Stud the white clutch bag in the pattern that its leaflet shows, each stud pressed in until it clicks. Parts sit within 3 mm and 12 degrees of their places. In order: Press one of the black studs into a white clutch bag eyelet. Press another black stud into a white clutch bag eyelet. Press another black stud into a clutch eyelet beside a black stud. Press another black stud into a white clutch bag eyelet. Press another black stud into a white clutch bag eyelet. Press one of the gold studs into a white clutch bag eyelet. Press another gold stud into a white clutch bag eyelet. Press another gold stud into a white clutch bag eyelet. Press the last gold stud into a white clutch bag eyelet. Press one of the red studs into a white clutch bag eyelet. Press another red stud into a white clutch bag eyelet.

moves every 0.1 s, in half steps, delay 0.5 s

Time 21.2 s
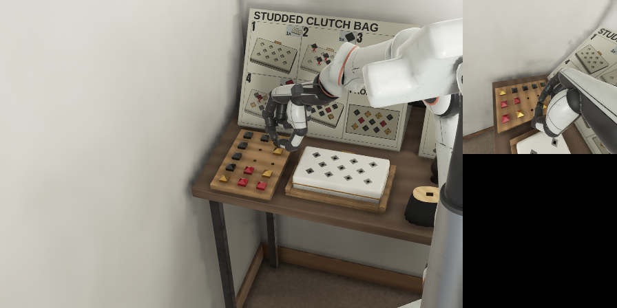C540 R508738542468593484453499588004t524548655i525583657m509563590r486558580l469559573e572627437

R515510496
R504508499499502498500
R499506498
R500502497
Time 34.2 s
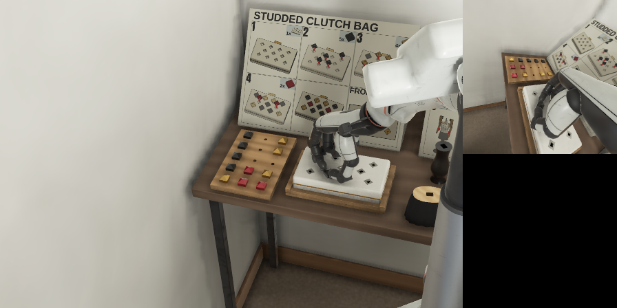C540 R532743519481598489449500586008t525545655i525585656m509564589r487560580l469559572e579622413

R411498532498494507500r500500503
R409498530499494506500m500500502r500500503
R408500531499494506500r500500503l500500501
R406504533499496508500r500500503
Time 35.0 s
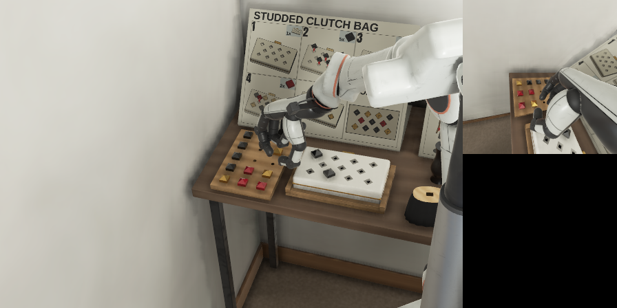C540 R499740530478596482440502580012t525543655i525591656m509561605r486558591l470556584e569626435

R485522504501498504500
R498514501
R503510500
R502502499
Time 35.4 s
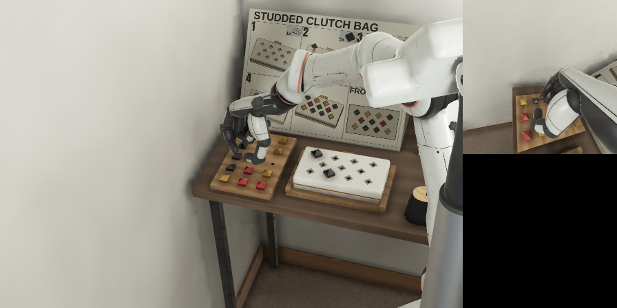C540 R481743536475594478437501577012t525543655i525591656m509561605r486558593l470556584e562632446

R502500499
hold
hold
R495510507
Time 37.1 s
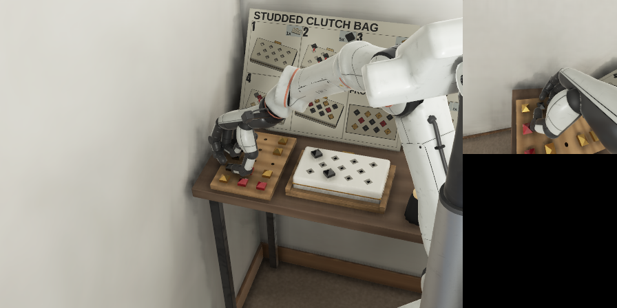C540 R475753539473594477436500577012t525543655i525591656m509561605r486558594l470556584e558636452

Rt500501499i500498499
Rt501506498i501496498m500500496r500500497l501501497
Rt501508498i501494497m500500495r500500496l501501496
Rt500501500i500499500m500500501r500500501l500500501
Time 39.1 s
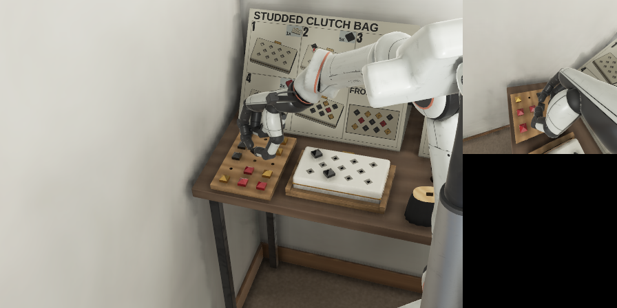C540 R494738536469593482447499585004t525547655i525583657m509563593r486559582l469559575e569627436

R591502477498512497500
R578502480498512497500
R559504484499510498500
R540508489499506498500
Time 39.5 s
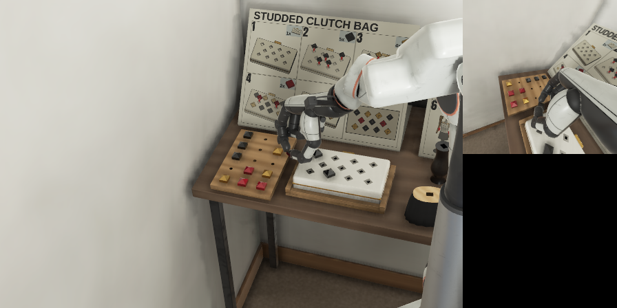C540 R518738530467593486456498590004t524548655i526583657m509564590r485561580l469559573e577623423

R525508493498504497500
R510508497
R502508499t500505498i501495497
R499506498t500503499i500496498m500500501r500499501l501500501
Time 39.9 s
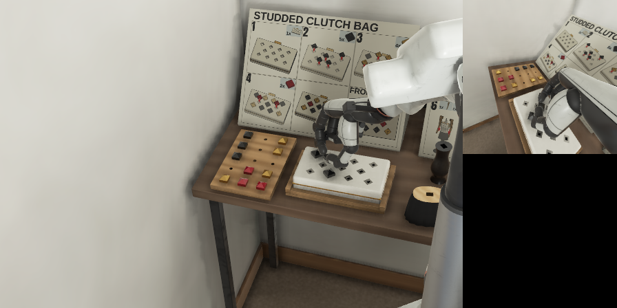C540 R534738527466593488464499593004t524548655i526583657m509564590r485561580l469559573e579622416

Rm500500503r500499502l501499502
R502500499m500499504r500499503l501499503
Rr500499503
hold
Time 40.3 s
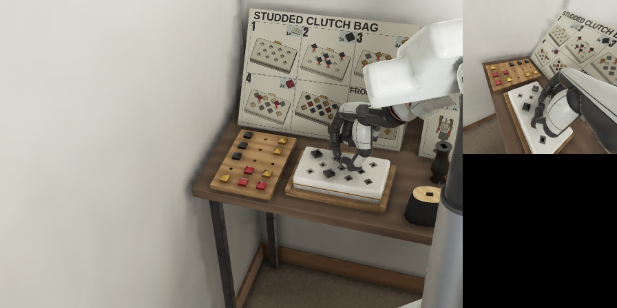C540 R540740525466594489468500595004t524548655i526583657m509564590r485561580l469559573e579622415

hold
R499500498
hold
R499504498500502500500
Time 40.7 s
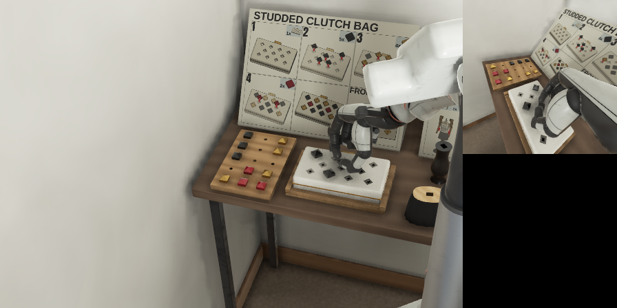C540 R540741525467594488467500594004t524547655i525583657m509563593r485560582l469558575e579622415

R500508500
R500512500
R500510500
R499510498
R499510498
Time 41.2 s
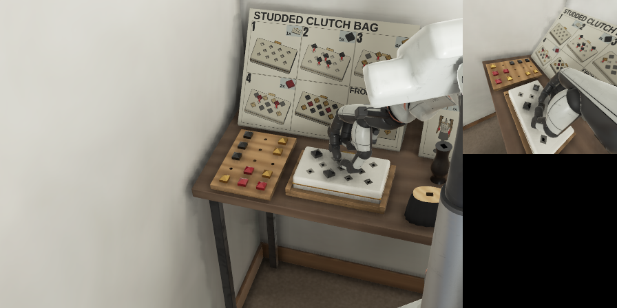C540 R540741525467594488467500595004t524547655i525583657m509562594r486559584l469558576e579622415

R500510497t500504498m500500501l501500501
Rt500505498l501500500
R502498499t500506498i501496499m500501499r500501498l501500499
Rm500501497r500501497l500501498
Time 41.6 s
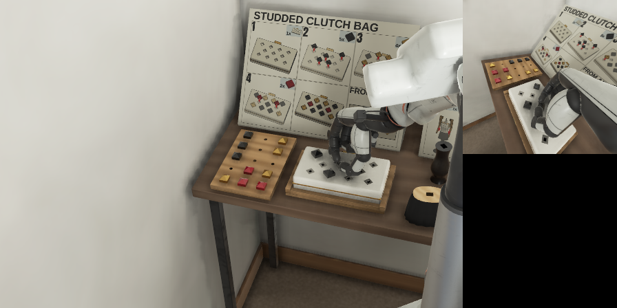C540 R540743525467594488468500595004t524547655i525583657m509562594r486559584l469558576e579622417

Ri501495498l500501498
Rm500500498r500501498l500501498
hold
hold
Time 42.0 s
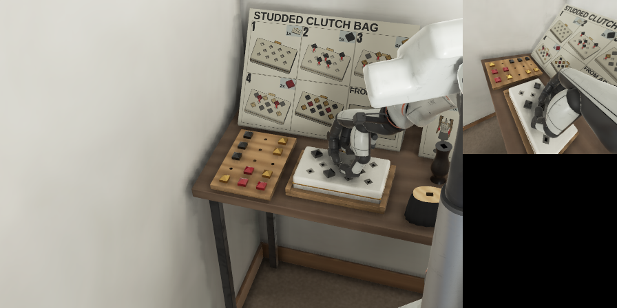C540 R540744525467594489468500595004t525547655i526583656m509562594r485559584l469558576e579622417

Rt500503499i500498499
R500498500t501500500i500499500l500500501
R500496500t500499500i500501500
R500492500t500498500i500502500
R499482498501498502500t500497500i500503500
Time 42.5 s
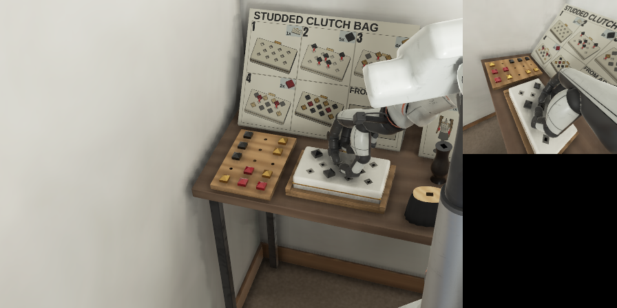C540 R540744525467594489468500595004t524547655i525583657m509563591r486561581l469559573e579623417

R493476501501496502500t500494500i499507500m500499506r500497504l501498503
R471480512500492500500t500497500m500500508r500499505l501499504
R444488526500486500500m500500509r500500506l501497507
R417496537500484500500m500500508r500499504l501498506
R402498541500486500500m500500503r500499503l501499505
R395496544500486500500m500500503r500500503
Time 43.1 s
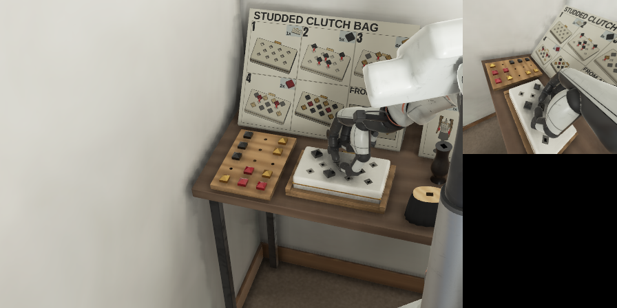C540 R539741525466594489467500594008t525545655i525585657m509563591r486561581l468559574e579622415

R398494544501486502500i500500499m500500502r500500503l501500502
R397496540502486503500r500500503
R397498537502486503500m499499502l500499501
R397500537502488503500r500499502l500500501
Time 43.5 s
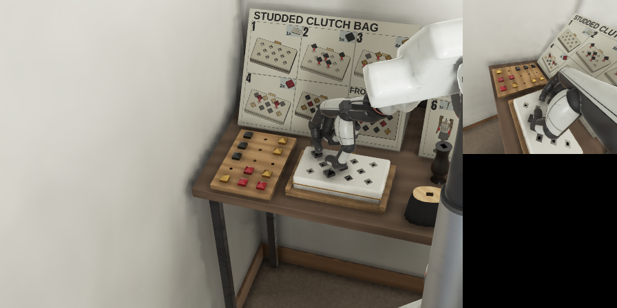C540 R525739531468594485458500591013t524542655i525590657m509562602r486559588l469556581e577624426

R403506538502488503500
R419518530502486503500r500499502
R442526523502486503500
R467528513502490503500
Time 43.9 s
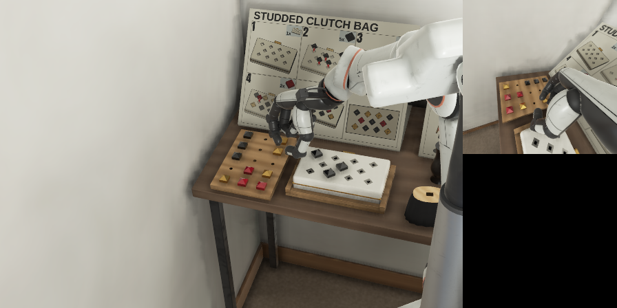C540 R506739538471594481449501586013t524543655i525591656m509562604r486559591l470556584e572627436

R487524505501494504500
R498518501501496504500
R502510499
R503506498
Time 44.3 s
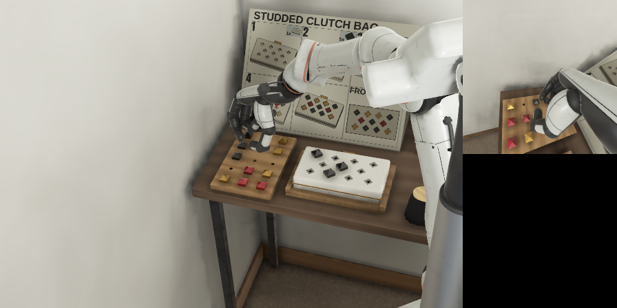C540 R483742546474594478439501579012t524543655i525591656m508561605r486557593l470556585e562635452

hold
hold
hold
R498510504500502500500
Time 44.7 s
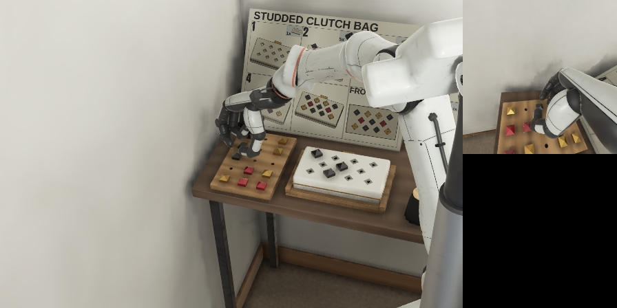C540 R480747547473594477435500576012t524543655i525591656m508561605r486557594l470556585e560638455

R495520509
R496522508500502500500
R500514503
R502508496
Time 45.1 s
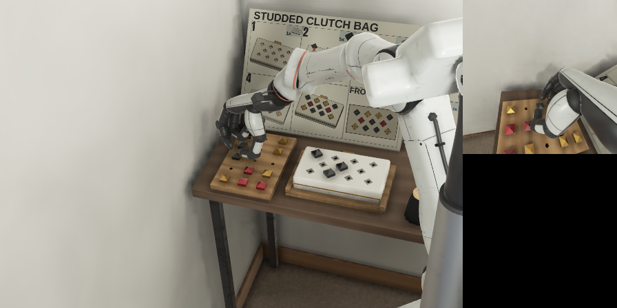C540 R480748547473593477435500576012t524543655i525591656m508561605r486557594l470556585e560638455

R502504496
hold
hold
Rt500503499i500498500
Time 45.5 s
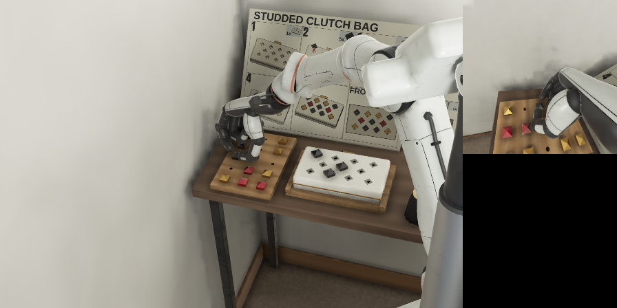C540 R479752549473593477436500577012t524543655i525591656m508561605r486557594l470556585e559639457

Rt500505499i500495500
hold
Rt500503500i501495500
Rt500502500i501495500
Rt500502500i501495500
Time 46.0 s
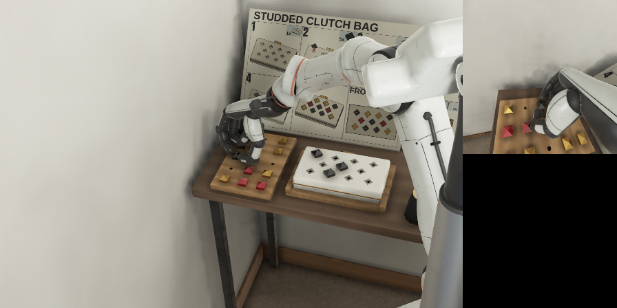C540 R479753549473593477436500577012t524543655i525590656m508561605r486557594l470556585e559640458

Rt500499500i500498500
Rt500500499i500498498m500501500r500500499l500500499
R502498499t500503498i500496497m500501497r500500496l500500497
Ri500495497m501500495l501501496
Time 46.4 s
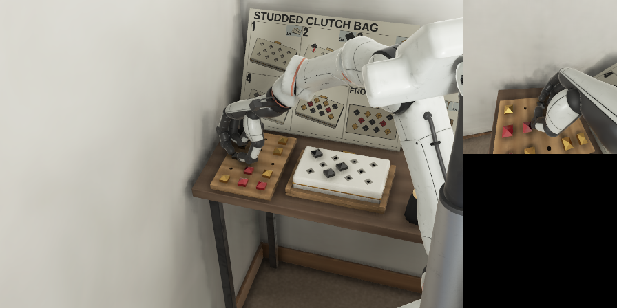C540 R479753549473593477436500577004t525547655i526585657m508561605r486557594l470556585e559640458

Rt500503499i500496499r500500496l501501496
R502494499t500504499i501495499m500500495r500500496l501501496
R502488499i501495498m500500496r500500496
R502480499500494500500t500505498i501494497m500500496r500501496l500501497
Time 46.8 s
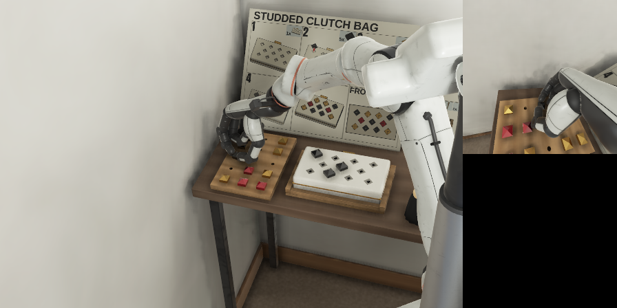C540 R479753549473593477436500577004t525547654i526584657m508561605r486557593l470556584e559640458

R502472499500488500500m500500496r500501496l500501497
R508460497500478500500i500496498m500500496r500501496l500501497
R518448491500468500500t500503499i500497499m500501497r499501497l500501497
R540444479500464500500i501496499r499502498l500500499
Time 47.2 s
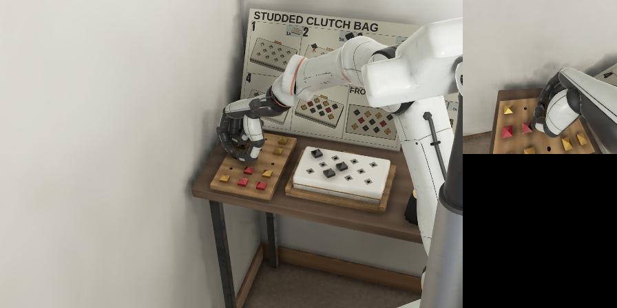C540 R479752549473593477436500577004t525547654i525584657m509562599r486557588l470557579e559640458

R558450467500464500500t500504498i501496498m500501499
R575466459498464501500t500505498i501495498m500501498r500502499l500500499
R582484456497464500500i501495497r500501498
R587494455496462498500t501506497i501494497m500501498r500501498l500501498
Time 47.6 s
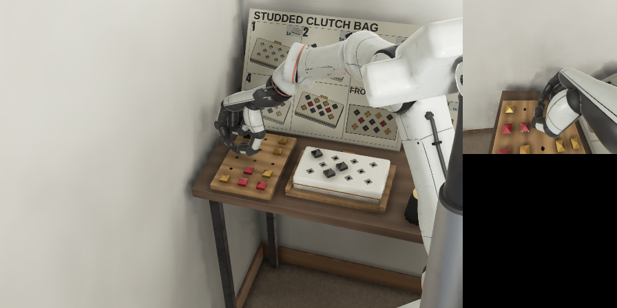C540 R481744547477594474425500566003t524548655i525583657m509562593r486558583l470558575e561639457

R587496452494462499500
R587498452494462499500m500500499
R586496451496462498500m500500499
R586496451496462498500
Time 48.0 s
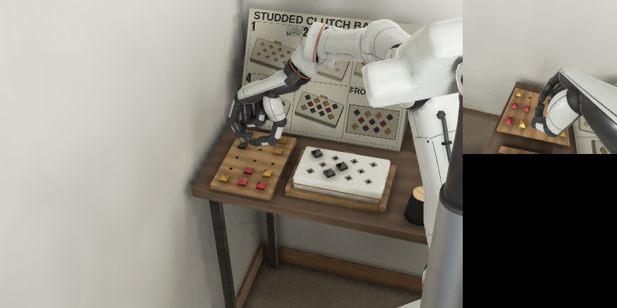C540 R495737538484594470410499544004t524548655i526583657m509563591r486560581l469558574e566636455

R585494449496462498500
R585498449496462498500
R580502453496464498500
R569508461496464498500
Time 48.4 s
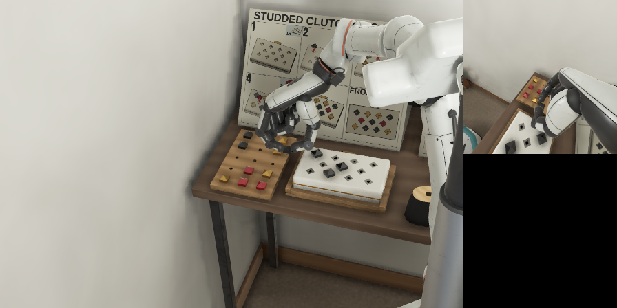C540 R512736527492594467402499522004t525548655i526583657m509564590r486561580l469559573e570635454

R557512466495464497500
R537514476495468497500
R523514484498476497500
R509514493498486497500
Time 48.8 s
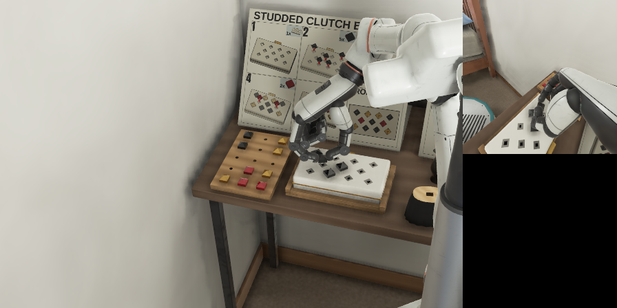C540 R533736514502594467400499492004t525548655i526583657m509564589r486561580l469559573e576633451

R503510498t500505498i501495497r500501499
R502506499i501495498
Rt499503499i500497499m500500501r500500501l501500501
Rm500499503r500499502l501499502
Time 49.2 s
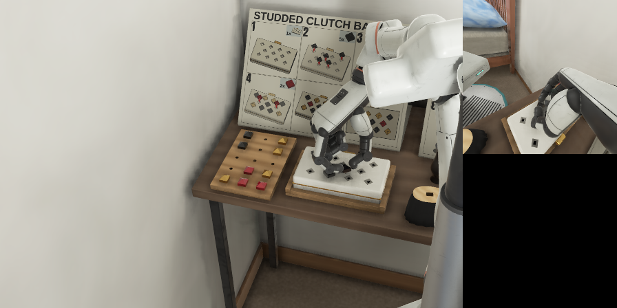C540 R542738509509594467404499471004t525548655i526583657m509564589r486561580l469559573e576634453

Rm500499504r500499503l501499503
Rm500499504r500499503
hold
R502498499501500502500
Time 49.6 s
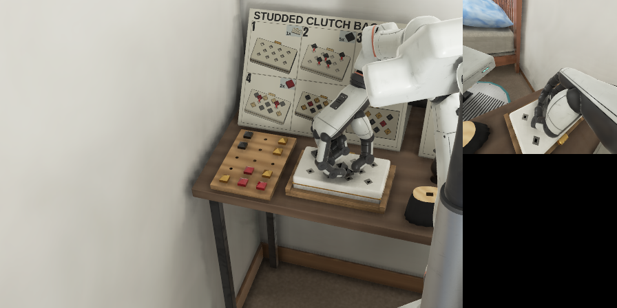C540 R543741508512594467405500467004t525548655i526583657m509564589r486561580l469559572e576635455

R503498498510500503500
R503498495518500506500i501497498m500500501l501499501
R502496493522498508500t501503499
R502496493522498508500
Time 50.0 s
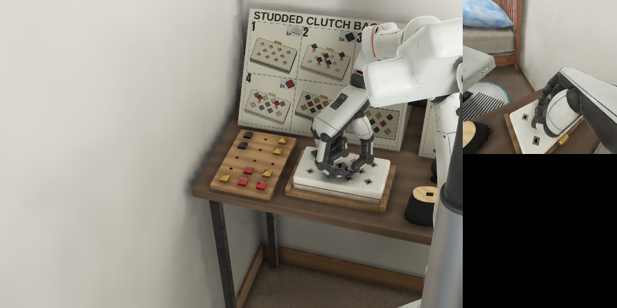C540 R543741508512594467405500467004t524548655i525583657m509562594r486560583l469558575e576635455

R502496493522500508500t501504498i501496498m500500499
R503496495521500507500t500503499l500501500
R503496495516500505500i500497499
R502498496510498503500
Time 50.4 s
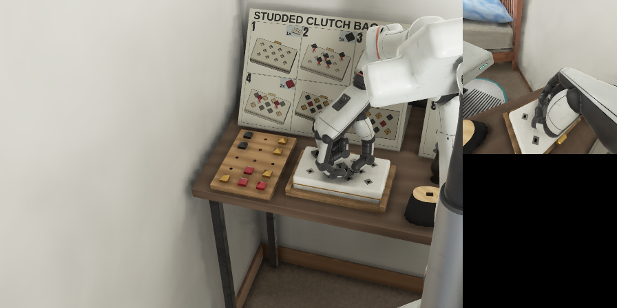C540 R543741508509596474406500467004t524548655i526583657m509562594r486560584l469558576e576633451

Rm500500501l501500500
hold
hold
R500500497
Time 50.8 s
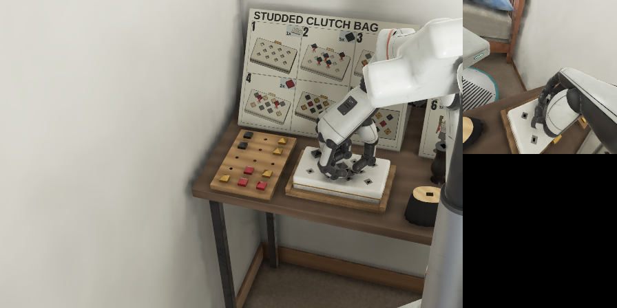C540 R544741508503600491406500467004t525548655i526583657m509562594r486560584l469558576e578628440

R505500496500502500500
R505502496
R503506498
R500510497
R500510497
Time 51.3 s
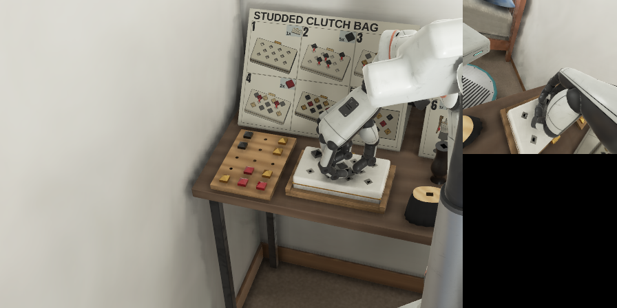C540 R544741508503600492406500466004t524548655i525583657m509562595r486560584l470558576e578627439

R499508498
R500510500
R500508500
hold
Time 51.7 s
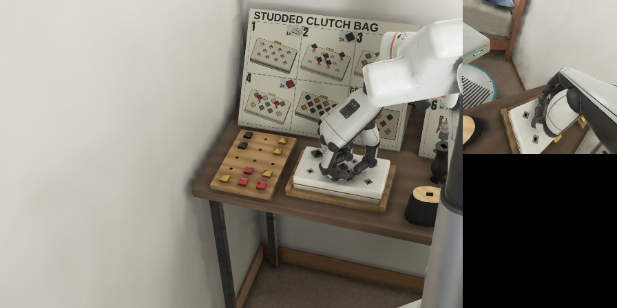C540 R544742508503600492406500467004t524548655i525583657m509562595r486560584l470558576e578627439

hold
Rm500500499
R503500498t500501500i500499500m500500499
R503498498t500499500i500501500m500500501
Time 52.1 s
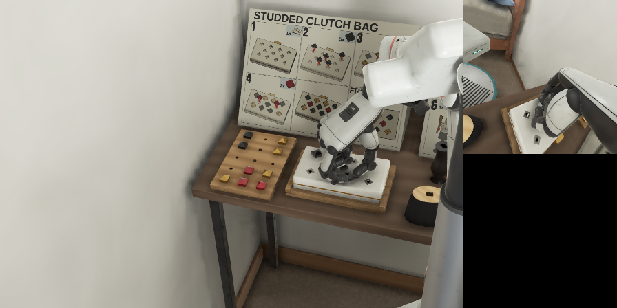C540 R544744508503600492406500467004t524548655i525583657m509562595r486560584l470558576e578628440

R502496499t500498500m500500501
R502484499500504500500t500497500i500502500
R497472502498510501500t500496500i499504500m500500501r500500501l500500501
R478470517495522504500t500496500i499506500m500499504r500498504l500498503
R457478536492530503500t500498500m500499508r500498507l501497504
R440488550491534502500m499500508r500498507l501498504
R429496555491536502500r500499504l501499503
